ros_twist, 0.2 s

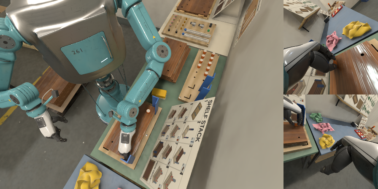R 376 -252 180, 2 18 -98, 95 -31 -3, 47, tips 15 4 124, 15 89 126, 6 44 74. L 569 -44 92, 14 -5 -99, -81 57 -14, 12, tips 15 -33 124, 24 -58 125, 6 -62 125. Base. Camera 687 21 808, -42 16 -89, 47 88 -6

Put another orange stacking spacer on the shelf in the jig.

right_twist: {linear: {x: 0.000, y: 0.000, z: 0.000}, angular: {x: 0.00, y: 0.00, z: 0.00}}
right_gripper: {position: 0.047}
right_thumb: {thumb_x: 0.000, thumb_y: 0.000, thumb_z: 0.000}
right_index: {index_x: 0.000, index_y: 0.000, index_z: 0.000}
right_middle: {middle_x: 0.000, middle_y: 0.000, middle_z: 0.000}
left_twist: {linear: {x: 0.001, y: -0.001, z: -0.011}, angular: {x: 0.00, y: 0.00, z: 0.00}}
left_gripper: {position: 0.000}
left_thumb: {thumb_x: 0.000, thumb_y: 0.000, thumb_z: 0.000}
left_index: {index_x: 0.000, index_y: 0.000, index_z: 0.000}
left_middle: {middle_x: 0.000, middle_y: 0.000, middle_z: 0.000}
cmd_vel: {linear: {x: 0.000, y: 0.000}, angular: {z: 0.00}}
